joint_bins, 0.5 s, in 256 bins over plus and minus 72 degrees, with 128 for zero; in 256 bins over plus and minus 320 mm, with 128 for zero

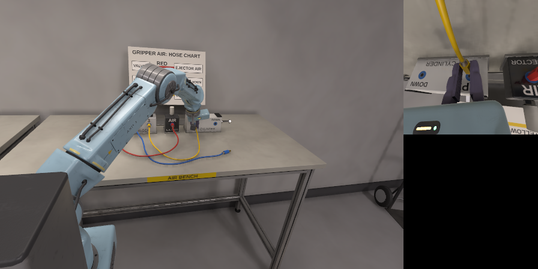R joints 44 54 14 62 -21 51 -49, 647 -433 56, 35 -15 -92, 0 99 -16, 14. Torso joints 472. Base. Camera -322 -207 472, 88 -25 -42, -23 -97 8

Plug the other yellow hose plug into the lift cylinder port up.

124 134 127 115 126 135 127 0 128 128 128 128
